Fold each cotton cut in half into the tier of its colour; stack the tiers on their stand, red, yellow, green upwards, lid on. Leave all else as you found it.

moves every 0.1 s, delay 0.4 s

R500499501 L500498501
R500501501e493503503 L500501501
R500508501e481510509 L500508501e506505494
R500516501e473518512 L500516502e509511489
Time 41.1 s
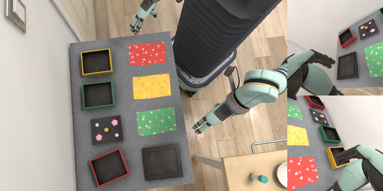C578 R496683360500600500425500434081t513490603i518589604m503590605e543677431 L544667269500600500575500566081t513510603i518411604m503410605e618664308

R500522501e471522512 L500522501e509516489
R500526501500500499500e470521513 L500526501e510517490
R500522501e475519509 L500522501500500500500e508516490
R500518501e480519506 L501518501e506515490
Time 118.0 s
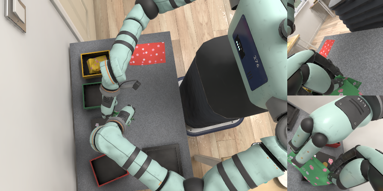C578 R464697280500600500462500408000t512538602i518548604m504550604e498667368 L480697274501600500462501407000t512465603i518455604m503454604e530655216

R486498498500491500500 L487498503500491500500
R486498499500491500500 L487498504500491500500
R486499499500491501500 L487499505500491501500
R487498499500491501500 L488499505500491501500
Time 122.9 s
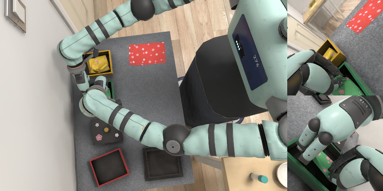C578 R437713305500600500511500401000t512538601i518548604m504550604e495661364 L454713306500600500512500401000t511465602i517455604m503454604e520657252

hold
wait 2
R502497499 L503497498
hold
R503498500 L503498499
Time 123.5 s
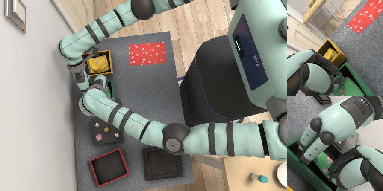C578 R437713306500600500511500401000t512538601i518548604m504550604e495661365 L454713307500600500512500401000t511465602i517455604m503454604e520656253

hold
R502498500
hold
R502499499 L502499499
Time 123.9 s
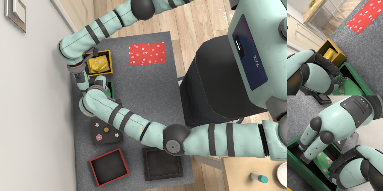C578 R438713306500600500511500401000t512538601i518548604m504550604e495661365 L455713306500600500512500401000t511465602i517455604m503454604e520657252

R501501499 L502501499
R501503498 L502504498
R502505496 L502506498
R502504496 L502505498
R501502498 L503502498
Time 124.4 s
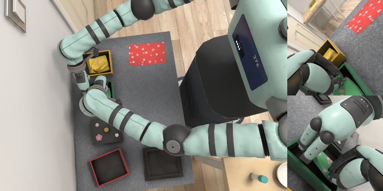C578 R438714306500600500511500401000t512538601i518548604m504550604e495661364 L455713306500600500512500401000t511465602i517455604m503454604e520657252

L503500499
hold
hold
hold
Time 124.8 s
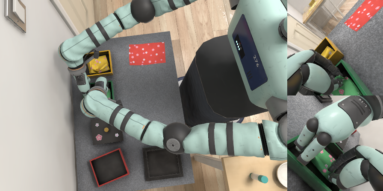C578 R437716304500600500512500401000t512538601i518548604m504550604e495661362 L454716306500600500512500401000t511465602i517455604m503454604e520658254

Lt503494498i500505498m500499500
Rm500499500 L502498499t502501501i500499500m500497501
Rt501502500i500496499 L502498498t502506502i500495501m500496502
Rt501496502i500499500m500500501 Lt501507502i500495501m500496502
Rt501491503i500502501m500501502 Lt501507501i500495501m500496501
Rt501490502m500501501 L502498499t500504501i500498501
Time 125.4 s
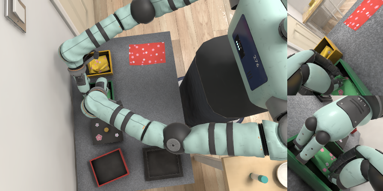C578 R437717304500600500511500401000t512538601i518548604m504550604e495661361 L455717306500600500512500401000t511465603i518455604m503454604e520658254

Lt500501500m500497500
Lm500498501
hold
Li500501499
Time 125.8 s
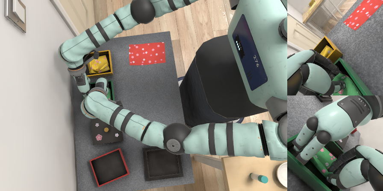C578 R437717304500600500511500401003t513533604i518549605m504550605e495661361 L455717305500600500512500401009t513471604i518449605m503450605e520658253

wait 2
R503497500 L503495499
R503495500 L502492500m500500499
R502492500 L502487500m500501499
R502490500 L502483500t500501500i500499500
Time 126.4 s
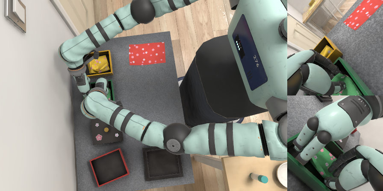C578 R437717304500600500511500401010t513528604i518550605m504550605e495661361 L455717305500600500512500401010t513472604i518450605m503448606e520658253

R502488500 L502482500
R502487501i500501500m500501500 L503483499t500502500i500498500m500499500
R502487501 L505485497
R502488501t500499500i500502500m500502500 L507485496t500502500i500498500m500498500
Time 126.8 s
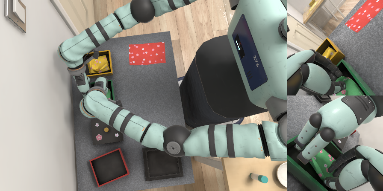C578 R437715304500600500511500401010t513528604i518550605m504550605e495661362 L455713305500600500512500401010t513472604i518450605m503449605e520657252

R503488502 L508485494
R503488503t500498500i500502500m500502500 L510486493t500502500i500498500m500498500
R503489504 L512487492
R504490505t500497500i500502500m500502500 L513488490t500502500i500498500m500498500
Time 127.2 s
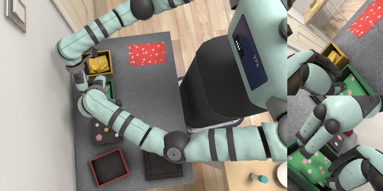C578 R437710304500600500511500401010t513528604i518551605m504551605e495660364 L456707305500600500512500401013t513473604i518448605m503448605e520656247

R504490507 L514489489
R504489507t500497500i500502500m500502500 L515490489t500502500i500498500m500498500
R504490508i500502500m500502500 L517490487
R504491510t500498500i500503500m500503500 L519490485t500502500i500498500m500498500
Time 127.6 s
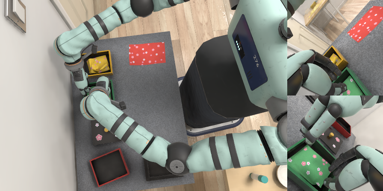C578 R438705306500600500511500401015t513526604i518553605m504553605e495660368 L460701301500600500512500401017t512475604i518446605m503446605e522656237

R504491511i500502500m500502500 L521492484
R504491510t500498500i500502500m500502500 L523494484t500502500i500498500m500498500
R504491512 L524494482
R505492513t500498500i500502500m500502500 L524495480t501502500i500498500
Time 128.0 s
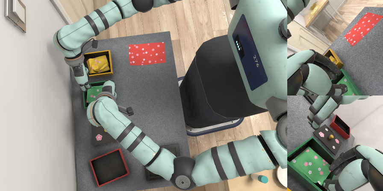C578 R439702309500600500511500401019t513523604i518555605m504555605e495660372 L466697296499600500512500401020t512477604i518444605m503444605e524656230

R505494512 L523496482m500499500
R505494510 L520496484
R503495508 L514498488t500501500
R502497504 L509499493
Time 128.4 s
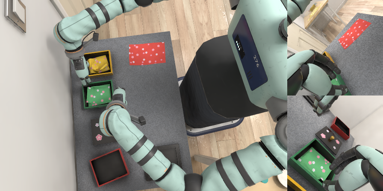C578 R440699314500600500511500401023t513522604i518557605m503557605e495661377 L476695288499600500512500401024t512479604i518442605m503442605e530657218

R501498502 L505499497
hold
hold
hold
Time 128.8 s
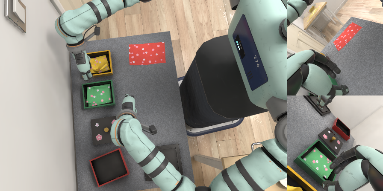C578 R442697318500600500511500401025t513521604i518559605m503559605e496661382 L483694282500600500512500401026t513480604i518441605m503441605e537657209

hold
hold
L500499501
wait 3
R502498501499501500500
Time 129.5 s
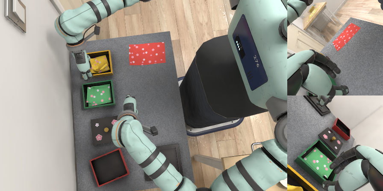C578 R442697319500600500511500401025t513521604i518559605m503559605e496661382 L484694281500600500512500401026t513480604i518441605m503441605e537657208

R501499502499504500500t500499500
R500500503500508500500
R501501505500511500500i500501500m500501500e503501510
R501501506500514500500e504502513
R499501507500516500500t500499500
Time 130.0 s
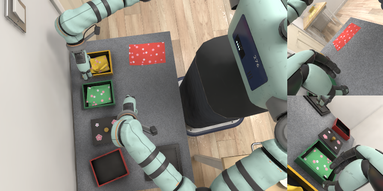C578 R442697319500600499510499400025t513521604i518559605m503559605e497661383 L484694281500600500512500401026t513480604i518441605m503441605e537657209

R499502507500516500500
R500501507500516501500t500499500i500501500m500501500
R500502507500517500500
R499502507500517500500t500499500
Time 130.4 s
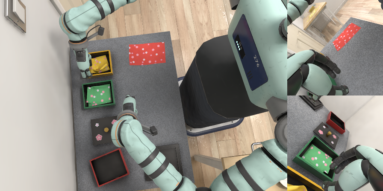C578 R441698321500600500494500400027t512520604i518559605m503559605e498662388 L484694281500600500512500401026t513480604i518441605m503441605e537657209

R499502506500516500500
R500501506500516500500t500499500i500501500m500501500
R500501507500516500500
R499502507500516501500t500499500
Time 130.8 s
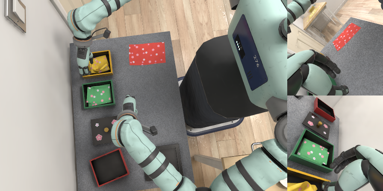C578 R441699324500600500469500405028t512519604i518560605m503560605e501664394 L484694281500600500512500401026t513480604i518441605m503441605e537657209

R499502508500517501500
R500501507500516500500t500499500
R500502507500516500500
R500503507500517500500t501499500i500501500m500501500
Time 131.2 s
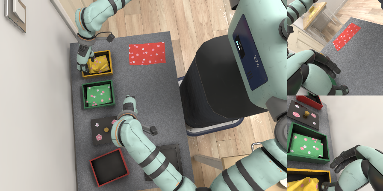C578 R440701327500600500446500416030t512518604i518561605m503561605e504665397 L484694281500600500512500401026t513480604i518441605m503441605e537657209

R500502507500516500500
R500502507500516500500t500499500
R499501507501516500500
R499501506501516500500t500499500i500501500m500501500
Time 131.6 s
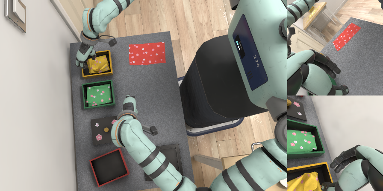C578 R439702330500600499426499433031t512518604i518561605m503561605e506667400 L484694281500600500512500401026t513480604i518441605m503441605e537657209

R499502506500517501500
R500502507500516501500
R500501507500514500500
R499501505500513500500
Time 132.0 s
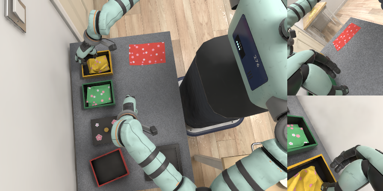C578 R439704334500600500412500453033t513517604i518562605m503562605e507669400 L484694281500600500512500401026t513480604i518441605m503441605e537657209

R500500503500509500500
R501499502501505500500
hold
hold
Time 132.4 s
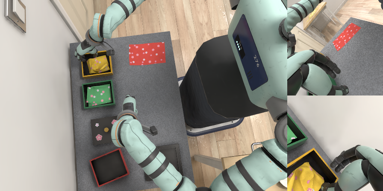C578 R438705337500600500403499476034t513516604i518563605m503563605e509671399 L484694281500600500512500401026t513480604i518441605m503441605e537657209

hold
hold
R501499500
R500499500
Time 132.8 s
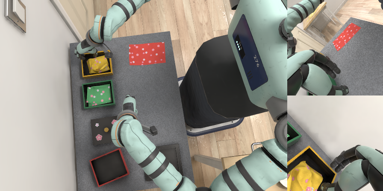C578 R438706338500600500401500486034t513516604i518563605m503563605e509672398 L484694281500600500512500401026t513480604i518441605m503441605e537657209

hold
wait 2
R501498500499500501500
R501498500499499503500
R500499499499498505500i500499500m500499500
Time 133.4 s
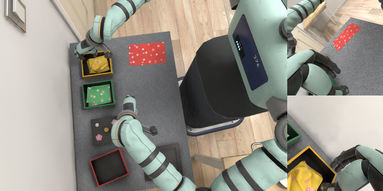C578 R438706338500600500401500485034t513516604i518563605m503563605e509672397 L484694281500600500512500401026t513480604i518441605m503441605e537657209

R500500499498498506500t500501500i500498500m500498500
R500500499498497508500t500503500m500499500
R500500498498496509500t500501500i500498500m500498500
R500501499497496510500t500502500m500499500
R500503500497497510500t500506499i499495499m500497499
